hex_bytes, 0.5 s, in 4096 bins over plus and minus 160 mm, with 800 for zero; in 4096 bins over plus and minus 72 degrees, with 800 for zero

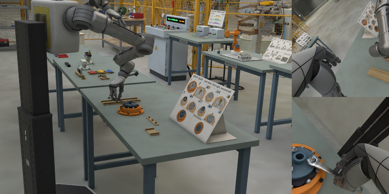R -172 678 2270, 0 100 -8, -68 -6 -73, 8, tips 16 38 134, 27 62 136, 7 63 135, -11 47 60. L -209 277 2588, 0 100 0, -98 0 22, 104, tips 9 10 133, 25 -112 135, 6 -113 135, -11 -113 131. Base. Camera 743, 0 28 96, 100 -2 0

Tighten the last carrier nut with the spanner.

80E74B7F37EF7F2920FFF800800800800800800800800800800800800800800800800800800000800800800800800800800800800800800800800800800
